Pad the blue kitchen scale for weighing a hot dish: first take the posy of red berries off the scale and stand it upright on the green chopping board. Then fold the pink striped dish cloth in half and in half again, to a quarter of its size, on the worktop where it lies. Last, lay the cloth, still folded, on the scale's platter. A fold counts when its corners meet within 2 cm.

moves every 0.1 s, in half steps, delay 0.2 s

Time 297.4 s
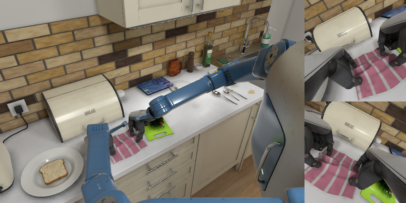C535 R474709466483598487443501582019t522536677i522592678m509562605r486557594l470556584e600638506 L442709447519597512558499418025t522467677i522404679m509438605r486443594l470444585e478623310

Rt499507499i500495500 Lt499495500
Ri500495500 Lt499494500i500505500
Rt500504500i501494500 Lt499493500i500507500
Rt500504500i501495500 Li501507499
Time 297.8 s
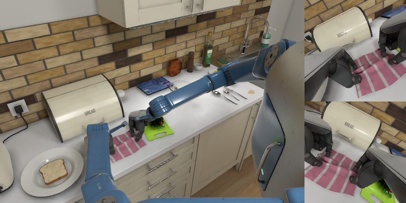C535 R474709467483598487443501582008t521544677i522585678m509562605r486557594l470556584e600638506 L442709447519597512558499418017t522462677i522411679m509438605r486443594l470444585e478623310

Rt500505500i501495500 Lt499492499i501507500
Rt499505500i500495500 Lt499491499i501506500
Rt499506500i500495500 Li500505500
Rt500506500i501494500 Lt499493500i501506500
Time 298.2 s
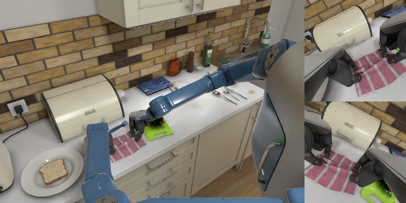C535 R474709466483598487443501582001t522547677i523578679m509562605r486557594l470556584e600638506 L442709446519597511558498418009t522458677i523419679m509438605r486443594l470444585e478623310

Rt500507499i501494499 Lt499493500i501506500
Rt500508499 Lt499492499i501507499
Rt499508499i500496499 Lt499490499
Rt500507498i501494498r500500499 Lt499490498
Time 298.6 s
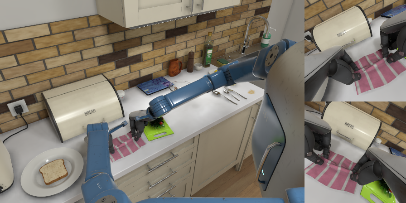C535 R474709466483598487443501582000t522551677i524573678m509562605r486557594l470556584e600638506 L442709446519597511558498418000t522453678i524426679m509438605r486443594l470444585e478623310

Rt501518494i503482494m500500497r500500496l501500497 Lt499490499
Rt502528489i505473488m500499495 Lt499490497i501505498l500500499
Rt503533488i506471487m500500495r500500496l501501496 Lt500480493i503516494m500500496r500499496l500500497
Rm500500495r500500496l501501496 Lt502470489i505526489r500500496l501500496
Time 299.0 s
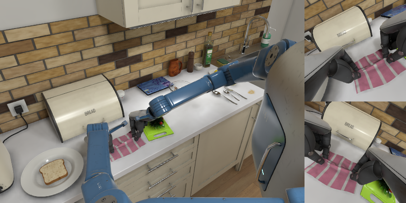C535 R474709466483598487443501582000t522552678i524571678m509562603r486557591l470556583e600638506 L442709446519597511558498418000t523449678i524427678m509438605r486443594l470444585e478623311

Rm500500496r499500496 Lt502468488i505529488m500500495r500500496l501499496
Rt503531488m500500496r499501496l500501497 Lm500500495r500500496l501499496
Rm500500496r500501496l500500497 Lm500500496r500500496l501499497
Rm500500496r500501496l500501497 Lt502465487i505528487m500500496r500499496l500499497
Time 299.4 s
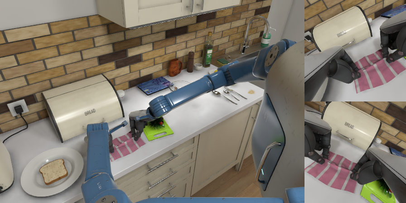C535 R474709466483598487443501582000t522553677i524573678m509562597r486557586l470557578e600638506 L442709446519597512558498418000t522449678i524429678m509438600r486443589l470444580e478623311

Rm501500496r500501496l500501497 Lm500500496r500499496l500499497
Rm501501496l500501497 Lm500500496r500499496l500499497
Rm500501497r499502498l500501498 Lm501500496r499499496l500499497
Rm500502498 Lm501499496l500499497
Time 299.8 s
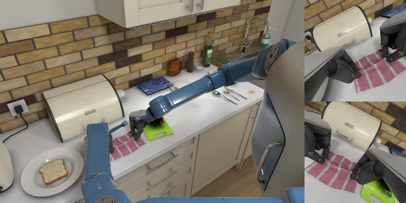C535 R474709466483598487443501582000t522553677i524573678m509562592r486558581l469558574e600638506 L442709446519597512558498418000t523449678i525428678m509438594r486442584l470442576e478623310

Rr499502499 Lm500499497r499498498l500499498
Rr500502499 Lm500499498
Lr500498499
hold
R503500500t502529489i505472488 L502506497t501468488i504527488r500499499
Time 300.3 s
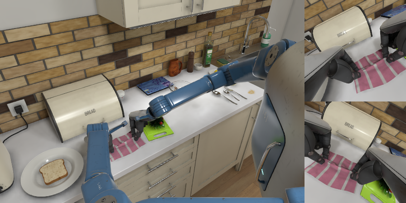C535 R474709466483598487443501582000t522553677i524573678m509564589r486561580l469559572e600638506 L442709446519597512558498418000t523449678i525428678m509436589r486440580l469441572e478623310

R503486500t502528490i505473489 L502490497t501470489i504526489
R501468498t502527490i505474489 L502474497t501471490i504525490
R501452498t501523492i503479491 L504456498t501472490i504523490
R501448498t501516495i503486495m500500499l500500499 L502448497t501477493i503517494
R499450502t501514496i503487495 L502448501t501475492i504519493e491472506
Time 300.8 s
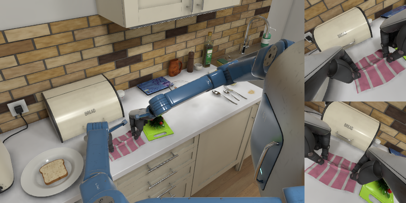C535 R474706467483598487443501582000t522553678i524572678m509564589r486561580l469559572e600637507 L442706447519597512558499418000t522450678i524430677m509436589r486439580l469441572e478623309

R497456505503500502500t501515496i503485495 L498454506503500502500t501474491i504522491
R494462508511500508500t500513496i501487495m500500501l501500500 L495460511511500508500t500477493i501518493
R493468510520500514500t500513496i501486495 L493468510520500514500t500482495i498512496
R492470511526500518500t500516495i502485495 L492468511526500518500t501480494i500514495
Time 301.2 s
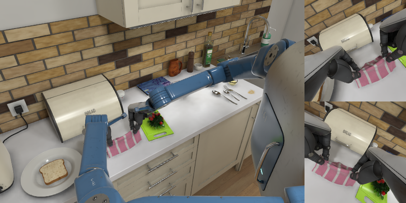C535 R473696468482598489443499582000t522553678i525573678m510564588r486561579l468559572e600633509 L442697447517598514558501418000t522449678i527429678m509436589r486439580l469441572e475617308

R490470515529500518500t501519494i503484494e495506497 L488468514529500518500t502479493i501517493
R487472518531500519500t501521493i503482493 L489468516531500519500t503477492i503520492
R486474520528500520500t502523493i504479492 L489472516529500518500t503475492i504522491
R490480515521500515500t502524492i504477491 L492480514523500516500t503475491i503524490
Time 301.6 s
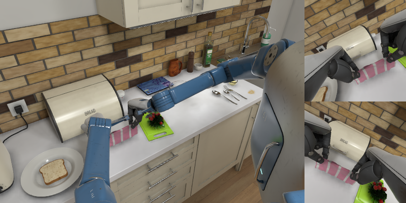C535 R470690472471595506444478580000t522553678i524572678m509564589r486561579l469559572e600634509 L439690452506595530556522420000t520447678i524427678m509436589r486439580l469441572e475621302

R497488505516500511500t501525491 L498488506518500513500
R509504487515500510500t501524492 L509504487515500510500
R522520469515500510500t501523492i498480491 L519520469516498509500
R528530456516500511500t501524492i499478491 L529530459518498510500
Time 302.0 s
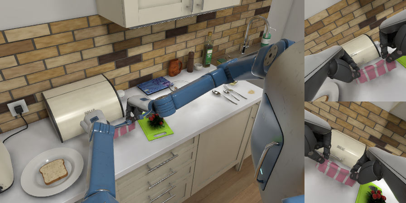C535 R468687476462590519447462576000t522553678i529571678m509564589r486561579l469559572e600635508 L436686455496590543553538424000t522446678i528427679m509436589r486439580l469441572e478629298

R528532456515500510500t502525491i494482492 L531534456516500509500
R529536459t507522492i493489494 L530534457508500506500
R526536462500500500500t510520493i498484492e502524484 L525536461500500500500
R525536464495500497500t512519494i501482492e499518487 L524536466495500497500e504506476
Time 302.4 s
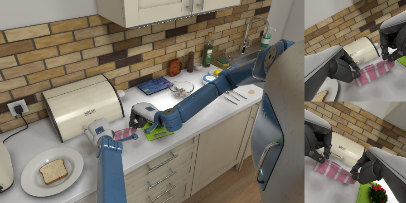C535 R473692469455585527450451571000t512557676i528567677m509564589r486561579l469559572e602642504 L441691448491585552550549429000t522446678i528427679m509436589r486439580l469441572e487644288

R526532467493500495500t512520494i501481492 L524536463493500495500
R525530464492500494500t510516495i498486494 L525532464492500494500
R525528464490500493500t512516496 L524530463490500493500
R525526464490500493500t514518495i503483493 L523524464490500493500
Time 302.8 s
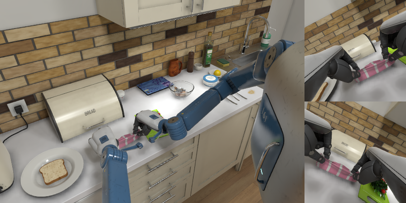C535 R477699462457587524449454573000t509557675i524569677m509564589r486561579l469559572e603646501 L446699441492587549551546428000t522446678i528427679m509436589r486439580l469441572e490648282

R523522467490500493500t512520494i501481492 L523524464489500492500
R521518471490500490500t512518495i501483493 L522520469489502492500
R519512477491500491500 L516514474490502493500
Rt512514496i500488495 L509506484
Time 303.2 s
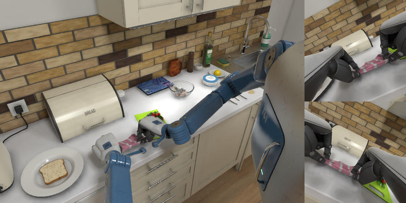C535 R482705455461590518447462576000t511557676i527568677m509564589r486561579l469559572e605649498 L451704435496590544554539425000t522446678i528427679m509436589r486439580l469441572e490648277

Rt513516495i502486494 L503500492497500498500
Rt514519494i503484493 L501498496
R502498497t514522494i503482493
hold
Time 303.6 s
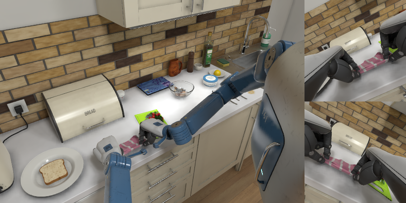C535 R484706452463592516446466577000t510555675i525567676m509564589r486561579l469559572e605650498 L453706432499591541554535424000t522446678i528427679m509436589r486439580l469441572e489646275

Rt512520494i501484493
R503496500t513519495
Rt514521494i504481492
hold
hold
R503498500500500500500
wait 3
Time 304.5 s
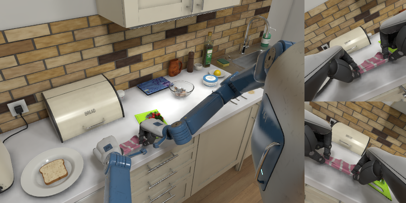C535 R484706452464592515446466577000t509556675i524568677m509564589r486561579l469559572e605650498 L453706432499592540554534423000t522446678i528427679m509436589r486439580l469441572e489646275

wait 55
Rt513519494i502484493l500500501 Lt501478492i499522491m500500501
R502496497t513504499i500500499m500498505r500499502l501499502 Lt500492496i498507496m500501506r500502503l501501502
Rt512484501i498522502m499499508r500497509l501499506 L501496496t501513499i497483500m499502512r500503509l501503508
Rt512475501i497530502m499498512l501497511 Lt502522499i498472500m499499511
Rt507476501i498526501m500499505 Lt500523500i497471500r500501505
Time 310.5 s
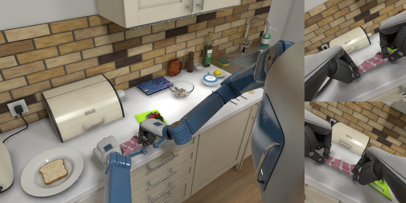C535 R484706452464592515446466577000t510555675i524570677m509563592r486561581l469559573e605650498 L453706432499592540554534423000t520447677i524426678m509437593r486441582l469442574e489646276

Rt501488500i499516499m500500503r500500503 Lt500512500i499485499m500500503r500500503l500500502
Rt500497500i499506499m500500503r500500503l501500502 Lt500503500i499496500m500501502r500500503l500500502
Rr500500503 Lm500501502r500500503l500500502
Rm500500503r500500503 Li500501500m500501502r500500503l500500502
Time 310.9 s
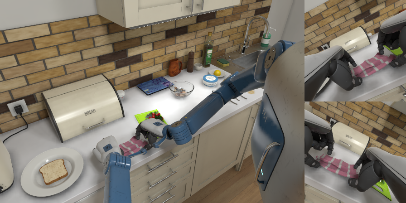C535 R484706452464592515446466577029t522531676i522601678m509562601r486558590l469556583e605650498 L453706432499592540554534423031t521470676i522397678m509437603r486442590l469444581e489646275

Rm500500503r500499502l500499500 Ll501500502
Rt499499500 Li500501500
R502498497r500499501 Lr500501501l501501501
hold
L503496495
R506494492t499499501 L507494490
R515490479 L515490479
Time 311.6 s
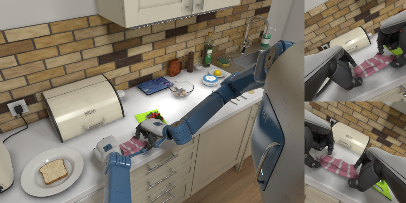C535 R484706452464592515446466577029t522531676i521602678m509561606r486557594l469555584e605650498 L453706432499592540554534423031t521470676i521397678m509438605r486443594l470445584e489646275

R522484469e496506495 L521486471
R524480466500498500500 L523480464
R520472475498494496500t500501499 L518474471496506499500
R517466490494486491500 L504464483490516498500e441416500
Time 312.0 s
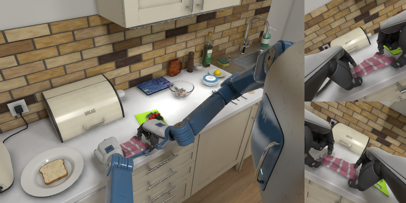C535 R487704448463592515446466577031t521530677i521602678m509561606r486557594l469555584e605651497 L455704428499592540554534423030t521470676i521397678m509438605r486443594l470445584e489647271

R509452509490478486500 L489452495482524497500e417376520
R505446521490472483500 L477444498478528497500e418366533
R503444527490468483500 L478444499478532497500e430370541
R504450522495466482500 L484450498480534501500
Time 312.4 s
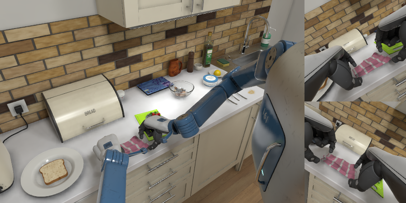C535 R490697447469595508436473572030t521531676i521602678m509561606r486557594l469555584e607644502 L456697425503594533546528416030t521469676i521397678m509438605r486443594l470445584e482635269

R501456520500464483500 L488458496481536506500
R499464519503464482500 L486464495484536508500
R498466523502464484500 L485464497484536508500
R500466524502464484500 L485468497484534508500
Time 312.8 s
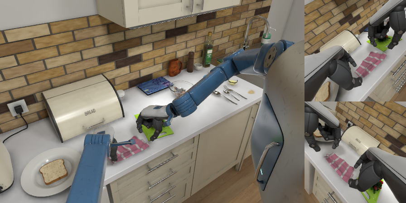C535 R490689451480598500418483555030t521531676i521602678m509561606r486557594l469555584e608625514 L453689424506598518524516404030t521469676i521397678m509438605r486443594l470445584e471613276

R499466526502464484500 L487468501484534508500
R497466525503466485500 L487468501486534510500e495476548
R497468525502470487500 L488470499487532508500e497478547
R497472518502476490500 L491476496489526505500e498484540
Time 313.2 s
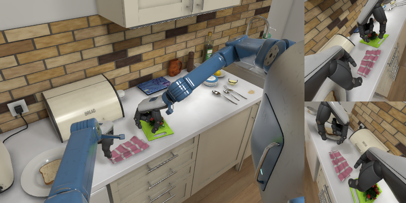C535 R491684456492600499406493533030t521531676i521602678m509561606r486557594l469555584e610609520 L449683423503600507500507400030t521469676i521397678m509438605r486443594l470445584e468604283

R499480512500482493500 L496484495492518504500
R500488503 L500490497
hold
hold
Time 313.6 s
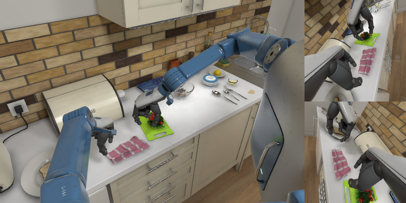C535 R491680460500600500402500518030t521531676i521602678m509561606r486557594l469555584e610600522 L447680423500600500483500401030t521469676i521397678m509438605r486443594l470445584e467600289

hold
R486516502496506495500t500502500i500498500 L487504498495496497500t500498500i500503500
R470534508491510491500t500504500i500496500 L473514500490490493500t500496500i500505500
R456552511485514487500i500496500 L460522501484486491500i500505500
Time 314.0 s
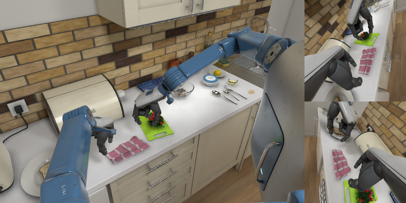C535 R491680460500600499402500518030t521531676i521602678m509561606r486557594l469555584e611599522 L447680423500600500483500401030t521469676i521397678m509438605r486443594l470445584e467599290

R452556513483516486500t500499500i500500501 L454526502482486490500t500501500i500501500
R450558512483518486500t501508499i501491499m500500498r500500499l501501499 L453524501481484492500t501492499i501509498m500500499r500499498l500500499
R455556512486518488500t500500501i500498500m500501500r500500501l501500500 L456522501481484492500t500500501i500502500m500500501r500499500l500500501
R468548507490514490500t500502500i500496499r500500501 L462518498485486494500t500499500i500502500m500500501l500500501
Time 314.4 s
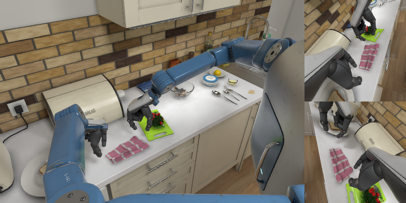C535 R482691462510599488404513526026t521534676i522600678m509561606r486557594l469555584e604610519 L439684423508599489492490401025t521467676i522401678m509438605r486443594l470445584e468600298

R482542502493508495500t500498500i499502500m500500501l500500501e473532486 L471514497489490495500t500490498i500510498m500500498r500500498l500499498
R494536498 L485506497494494498500t499500500i499499500m500499500r500501500l501500500
R502534494t500499500 Lt500503501
R506526495 L502496497l500500501
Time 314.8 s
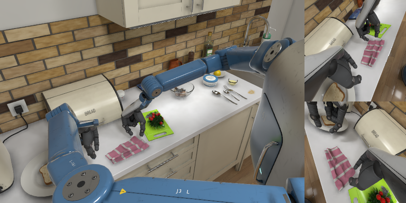C535 R476701463515597480408522533021t521536676i522596678m509562605r486557594l470555585e596620515 L431689423515597480500480402013t522458675i522410677m509439604r486443592l469444583e470601309

R505520496502502501500 Lt500502500
R502516497 L502498497499500502500
R502514497 Li500499500
R501508498
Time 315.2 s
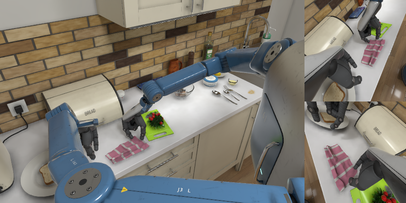C535 R476706462515597480408521533022t521536676i521597678m509562605r486557594l470555585e596622514 L431688423514597480500480402022t521464677i521404678m509438605r486443594l469444584e471601311

hold
L502496497
hold
Ri499502501
R506500499
R511500498i499503501
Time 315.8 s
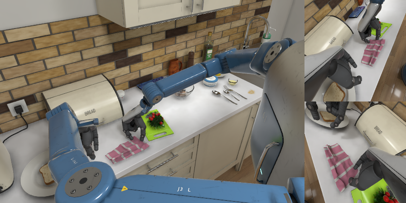C535 R476708462514597480408520534022t521536676i522596677m509562605r486557594l470555585e596623514 L431689423514597479500479402022t521464676i522403678m509438605r486443594l469444584e471601311

R516502499
R518502498
R518502498
R518502495
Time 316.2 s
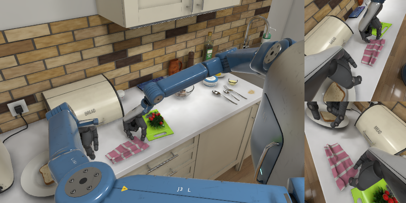C535 R477708462514597480408520534022t521536676i521597678m509561605r486557594l470555585e597622514 L431689423514597479500479402022t521464676i522403678m509438605r486443594l469444584e471601311

R517502493
R517502490
R516502487i500501500
R515502486
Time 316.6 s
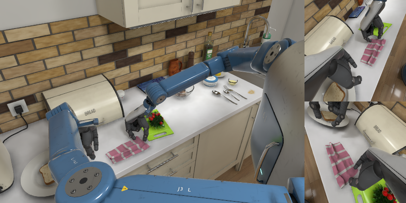C535 R480708462514597480408520534022t521536676i521598678m509562605r486557594l470555585e599621515 L431689423514597479500479402022t521464676i522403678m509438605r486443594l469444584e471601311

R512502486
hold
R505502496
hold
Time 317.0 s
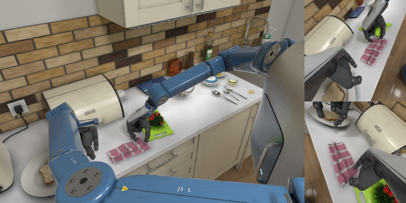C535 R482708460514597480408520534023t521536676i521597678m509562605r486557594l470555585e600621515 L431689423514597479500479402022t521464676i522403678m509438605r486443594l469444584e471601311

hold
L514508512500496500500e508502523
L528518527500490500500e510508531
L538526539500488500500e515518535
L542528542502486501500e516536533
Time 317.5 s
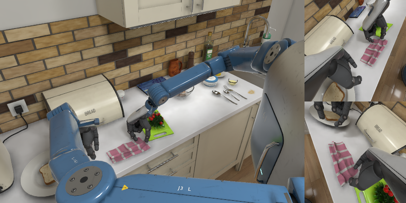C535 R482708460514597480408520534023t521536676i521597678m509562605r486557594l470555585e600621515 L432690424515597480502479402022t521464676i522403678m509438605r486443594l469444584e471601312

Ri499501500 L542528542502486501500e519538533
L542528542502486501500e521538532
L537530538502488501500e524540532
L531530529502490501500e522538528
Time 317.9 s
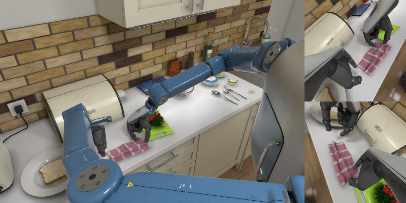C535 R482708460514597480408520534022t521536676i521597678m509562605r486557594l470555585e600621515 L440696433517597481512479403022t521464676i522403678m509438605r486443594l469444584e473605316

L521532515
L515530506
L508526499
L504520498
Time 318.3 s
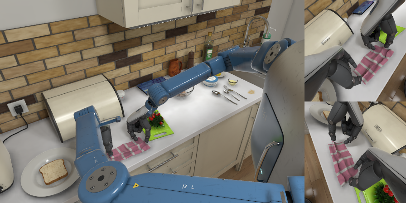C535 R482708460514597480408520534022t521536676i521597678m509562605r486557594l470555585e600621515 L445703439518597482517479404022t521464676i522403678m509438605r486443594l469444584e477611320

L502516497
L502514497
L502506497
hold
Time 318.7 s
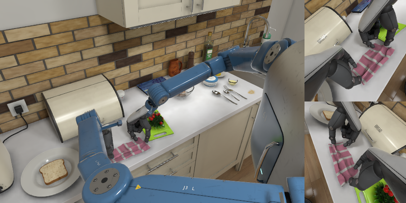C535 R482708460514597480408520534022t521536676i521597678m509562605r486557594l470555585e600621515 L446707439518597483517480404022t521464676i522403678m509438605r486443594l469444584e478615321

hold
R511502484500502500500 L513502482i499498501
R519502469500506500500 L523502467
R527502458500508497500i500501501 L528502456
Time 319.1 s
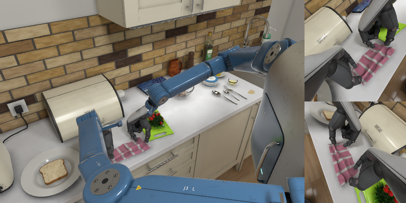C535 R482708460514597480408520534022t521536676i521597678m509562605r486557594l470555585e600621515 L446707439518597483517480403022t521464676i522404678m509438605r486443594l469444584e478615321

R528502456500508497500 L529502455i499498500
R528502456500508497500 L528502454e488498465
R527504458500508497500i500501500 L528502456497500498500
R527504458500508497500 L528502456
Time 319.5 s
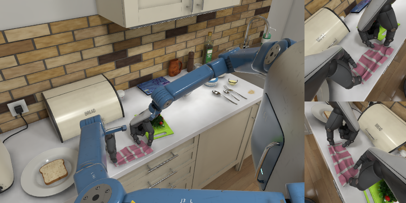C535 R487708453512597480410519539022t521536676i521597678m509562605r486557594l470555585e601623515 L451707432517597484517481403022t521464676i521403678m509438605r486443594l469444584e475615312

R527504458500508497500 L530502457
R528504456500508497500 L529502455
R528504456500508497500 L528502456i500498501
R526504460500508497500 L527502458
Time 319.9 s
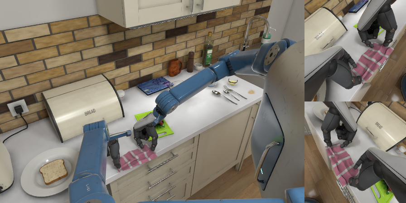C535 R491708445511597479413519544022t521536676i521597678m509562605r486557594l470555585e602626513 L456707424517597483517480403022t521464676i521403678m509438605r486443594l469444584e473614302

R525504464500506497500 L524502463
R516504477500504497500 L516504474
R509504487 L509504487
hold
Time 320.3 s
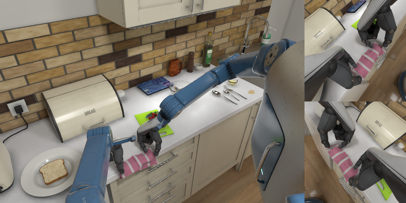C535 R496708439510597478415519549022t521536676i521597678m509562605r486557594l470555585e602630511 L461707417517597484517481403023t521464676i521402679m509438605r486443594l469444584e471614293

hold
hold
Li500499499
hold
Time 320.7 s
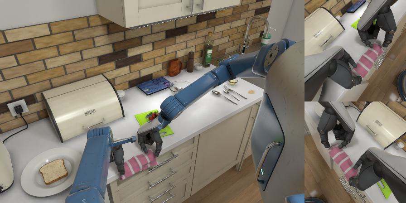C535 R496708438510597478415519549022t521536676i522597678m509562605r486557594l470555585e602631511 L461707417517597483517480404023t521464676i521403678m509438605r486443594l469444584e471614292

Li499499500
hold
Ri499502500
hold
R506504495 L505502493
R509504491 L508502489
R510504490 L508502486
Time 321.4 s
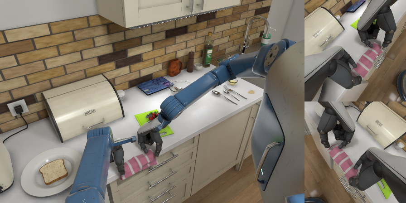C535 R496708438510597478415520549022t521536676i521597678m509562605r486557594l470555585e602631511 L461707417518597483517480404022t521464676i521403678m509438605r486443594l469444584e471614292

R510504490 L509502484
R510504490 L508502486i500499501e498496499
R508504489 L509502487
R507504490
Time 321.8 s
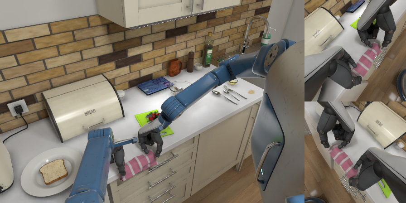C535 R497708437510597478415519549022t521536676i521597678m509562605r486557594l470555585e602631510 L462707415518597483517480404023t521464676i521403678m509438605r486443594l469444584e471614291

L505504493
L503504495
hold
Ri500501501
